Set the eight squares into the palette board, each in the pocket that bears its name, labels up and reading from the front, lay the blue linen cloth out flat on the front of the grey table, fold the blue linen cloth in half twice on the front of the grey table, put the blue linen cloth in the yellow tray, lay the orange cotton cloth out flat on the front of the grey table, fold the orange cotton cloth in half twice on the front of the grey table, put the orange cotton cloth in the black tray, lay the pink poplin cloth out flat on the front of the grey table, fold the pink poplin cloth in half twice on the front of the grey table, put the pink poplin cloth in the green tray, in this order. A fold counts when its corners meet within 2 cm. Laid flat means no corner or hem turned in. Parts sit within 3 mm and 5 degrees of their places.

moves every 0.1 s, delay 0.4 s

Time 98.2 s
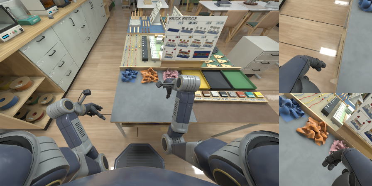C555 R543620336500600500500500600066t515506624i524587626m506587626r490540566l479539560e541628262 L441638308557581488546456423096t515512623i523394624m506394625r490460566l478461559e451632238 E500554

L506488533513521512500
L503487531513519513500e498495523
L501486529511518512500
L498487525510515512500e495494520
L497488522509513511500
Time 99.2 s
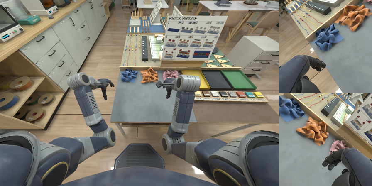C555 R543620335500600500500500600066t515506624i524587626m506587626r490540566l478539560e541628262 L447628343510599495479497402096t515512623i523394624m506394625r490460566l478461559e456627267 E500554

hold
hold
hold
hold
hold
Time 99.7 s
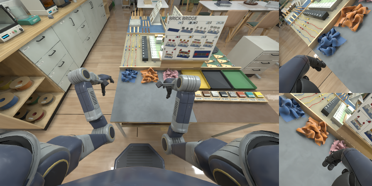C555 R543620335500600500500500600066t515506624i524587626m506587626r490540566l478539560e541628262 L446625348500600500470500405096t515512623i523394624m506394625r490460566l478461559e455625272 E500554

L501499498
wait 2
R495501505500498500500t500502500m500498500
R488503511500496500500t500511500i500492500m500490500
R481506518500494500500t500512500i500490500m500488500
R476508523500492500500t500512500i500490500m500488500
R472509527500491500500t500509500m500494500
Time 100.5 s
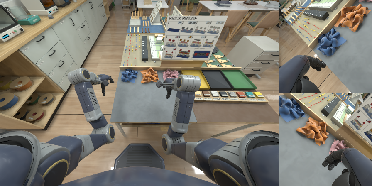C555 R543620336500600500499500600066t515506624i524587626m506587626r490540566l478539560e541628262 L446625348500600500470500405096t515512623i523394624m506394625r490460566l478461559e455625272 E500554

R471510528501491500500t500502500i500494500m500495500
R470511528501490500500t500502500i500495500
R470511527501490500500t500502499i500497499m500497499
R470510527501490501500t501510498i499495498m500495498r500500498l500500498
R470509528501490501500t500501500i500498500m500499500r500500501l501500500
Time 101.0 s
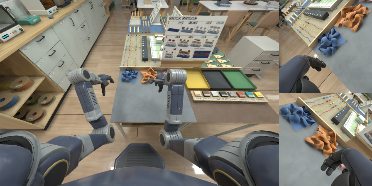C555 R531624348500600499486501599038t515521624i524575626m506573626r490540566l478539560e538626267 L446625348500600500470500405096t515512623i523394624m506394625r490460566l478461559e455625271 E500554

R471509528501491500500t500504500i500497500m500498500r500500499l501500499
R471510527501491500500t500496501i500502501m500503501r500500501l500500501
R469510528501490501500
R469510530501490501500
R469510530501490500500
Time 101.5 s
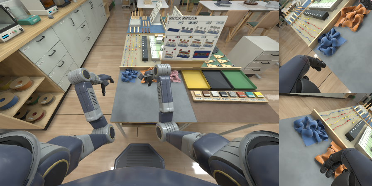C555 R514630364500600499467501595027t515526624i523569625m506568625r490540565l479539559e534621275 L446625348500600500470500405096t515512623i523394624m506394625r490460566l478461559e455625271 E500554

R469510530501491500500
R471512528501491501500
R475514525501492501500
R483521519501495501500
R489526512
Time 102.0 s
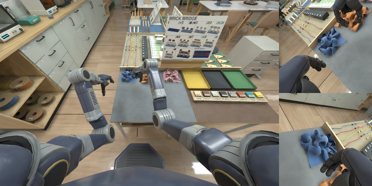C555 R497637380501600499450501587032t515523624i523570626m506570625r490540566l479539560e530612287 L446625348500600500470500405096t515512623i523394624m506394625r490460566l478461559e455625271 E500554

R494523506
R497515503
R500507501501500500500
hold
R501499499
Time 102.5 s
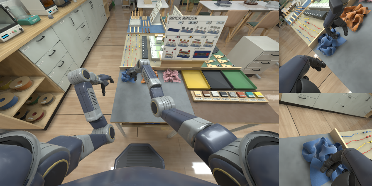C555 R487648391500600499442501581032t515523624i523570626m506570625r490540566l479539560e527599297 L446625348500600500470500405096t515512623i523394624m506394625r490460566l478461559e455626271 E500554

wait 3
R501499498
hold
R500499498
R500499498
hold
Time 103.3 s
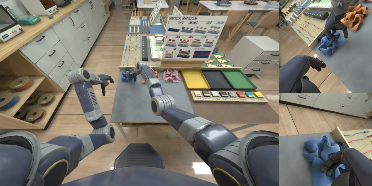C555 R486651392500600500442500581032t515523624i523570626m506570625r490540566l479539560e527597298 L446625348500600500470500405096t515512623i523394624m506394625r490460566l478461559e455625271 E500554

hold
R501501499
R502503499
R502506500
R502508500
R502508500
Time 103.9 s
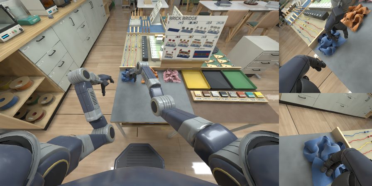C555 R486651392500600500442500581032t515523624i523570626m506570625r490540566l479539560e527598298 L446625348500600500470500405096t515512623i523394624m506394625r490460566l478461559e455625271 E500554

R502507500
R502505500
R502503500
hold
hold
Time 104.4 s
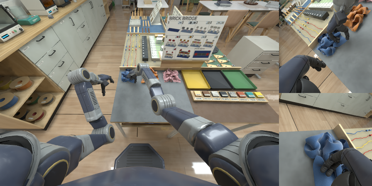C555 R487655392500600500442500581032t515523624i523570626m506570625r490540566l479539560e528597299 L446625348500600500470500405096t515512623i523394624m506394625r490460566l478461559e455625271 E500554

hold
R501500498t500505500i500494500m500495500
R501501498
Rt500505500i500494500m500495500
Rt500504500i500494500m500495500
Rt500503500i500494500m500495500
Rt499503500i500494500m500495500
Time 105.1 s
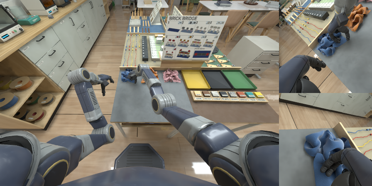C555 R487657393500600500442500581030t515524624i523569626m506569625r490540566l479539560e528596300 L446625348500600500470500405096t515512623i523394624m506394625r490460566l478461559e455625271 E500554

Rt499504500i500494500m500495500
Rt500504500i500494500m500495500
Rt500504500i500493500m500495500
Rt500504500i500493499m500494500
Rt500504500i500493498m500494500
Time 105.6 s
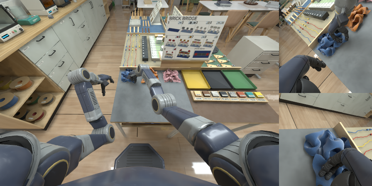C555 R487657393500600500442500581014t515531624i523559626m506561625r490540566l479539560e528596300 L446625348500600500470500405096t515512623i523394624m506394625r490460566l478461559e455626271 E500554

Rt500505500m500494500
Rt500505500m500495500
Rt500506500
Rt500506500
Rt500507499
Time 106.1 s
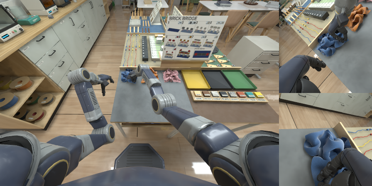C555 R487657393500600500442500581000t515537624i524548625m506552626r490540566l479539560e528596300 L446625348500600500470500405096t515512623i523394624m506394625r490460566l478461559e455625271 E500554

Ri499500500m500498499
Rt500509497i498497499m499496498r500500499l500500499
Rt501511496i498495499m499494497r500500497l501500497
hold
Rr500500497l501501497
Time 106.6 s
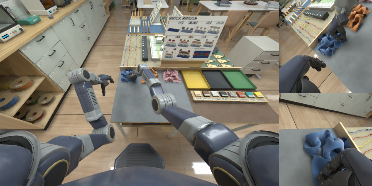C555 R487657393500600500442500581000t515540626i524549625m506548626r490540566l479539560e528596300 L446625348500600500470500405096t515512623i523394624m506394625r490460566l478461559e455626271 E500554

Rr500500497
Rl500500498
Rr500500497l500500498
Rl500500498
R501497499r500501497l500501498
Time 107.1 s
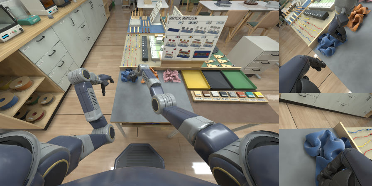C555 R487657393500600500442500581000t515543625i524549625m506545625r490540563l479539556e528596300 L446625348500600500470500405096t515512623i523394624m506394625r490460566l478461559e455625271 E500554

R502494499l500501498
R502493499
R501493498r500501499l500501499
R501494498l500501499
Rr499501499
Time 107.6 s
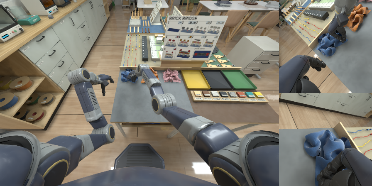C555 R487656393500600500442500581000t515543625i524549625m506545625r490541558l479541553e528596300 L446625348500600500470500405096t515512623i523394624m506394625r490460566l478461559e455625271 E500554

Rt500501500i500501500m500504501r499501499
Rm500505500r500500503l501499503
Rt500501499r500499506l501498505
R499499501t501500500i501506502m501504501r500499503l500499502
R497499504t501494500i502510502m501510501r500500502l500500502
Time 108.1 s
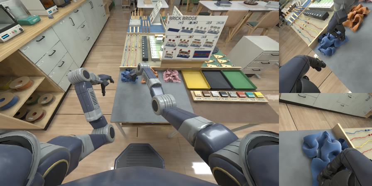C555 R488654393500600500442500581000t515543625i524549625m506545625r490542556l478542551e528597299 L446625348500600500470500405096t515512623i523394624m506394625r490460566l478461559e455625271 E500554

R497499504t501485500i501518501m500517501r500500502l500500502
Rt500483499i500517500m500517500
R500500499i499514499m500512500r500500502l500500502
R501502498i499507498r500500502l500500502
R501503498r500500502
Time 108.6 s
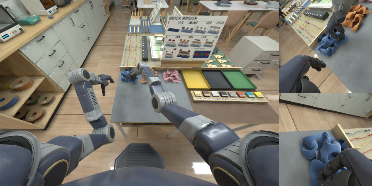C555 R487654394500600500442500581003t515538625i525555627m507556626r490541561l479540555e528594301 L446625348500600500470500405096t515512623i523394624m506394625r490460566l478461559e455625271 E500554

R501505498t500499500i500501499
R500504499r500499502l500499501
R500503498
R501502498
hold
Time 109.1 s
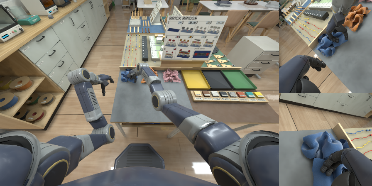C555 R486656394500600500442500581033t515523624i524571625m507571626r490541565l479540558e528592302 L446625348500600500470500405096t515512623i523394624m506394625r490460566l478461559e455626271 E500554

hold
Ri500501501m499501500
hold
Rt500505500i500496500m500495500
R502503497i500495500
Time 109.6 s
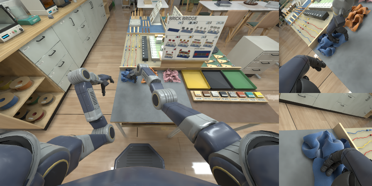C555 R486657395500600500442500581034t515522624i524571625m507571625r490540566l478539559e528591303 L446625348500600500470500405096t515512623i523394624m506394625r490460566l478461559e455626271 E500554

R502503496i500495500m500495500
Rt500504500i500495500m500495500
Rt500504500i500495500m500495500
Rt500504500i500495500m500495500
Rt500504500i500495500m500495500
Rt500504500i500495500m500495500
Rt500504500i500494500m500494500
